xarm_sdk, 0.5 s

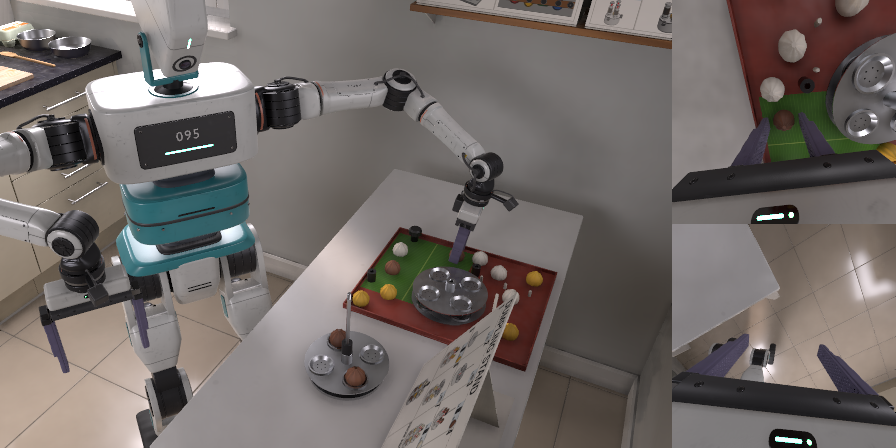R 409 -251 938, 0 0 -100, 1 -100 0, 128. L 293 624 811, -10 -9 -99, 65 -76 0, 54. Base. Camera 1292 -236 1758, -74 37 -56, 44 90 2
right.set_servo_cartesian([408.6, -251.0, 938.3, -180.0, 0.1, 0.5])
right.set_gripper_position(850)
left.set_servo_cartesian([293.4, 623.9, 811.1, 179.9, 7.8, 40.4])
left.set_gripper_position(360)
base.move(0.0, 0.0, 0.0)

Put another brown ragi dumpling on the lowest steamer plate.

right.set_servo_cartesian([408.9, -251.2, 938.4, -180.0, 0.1, 0.5])
left.set_servo_cartesian([293.4, 623.9, 806.1, 180.0, 7.8, 40.4])
left.set_gripper_position(419)
base.move(-0.2, 0.0, 0.0)
